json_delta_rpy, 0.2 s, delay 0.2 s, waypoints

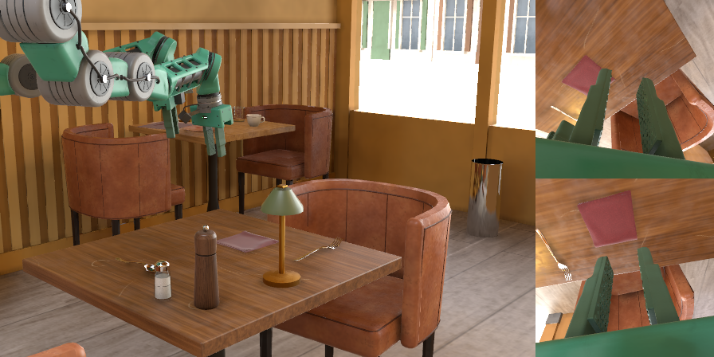R 636 11 999, 16 0 -99, -5 100 -1, 28. L 616 169 1036, 16 0 -99, 83 54 13, 28. Base. Camera -609 -1350 1351, 71 67 -22, 69 -73 0

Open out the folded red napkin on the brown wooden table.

{"right": {"position": {"x": -0.3, "y": -0.2, "z": -25.0}}, "left": {"position": {"x": -0.3, "y": -0.7, "z": -25.2}}, "base": {"forward": 0.7, "left": -0.4, "turn_left": 0.0}}
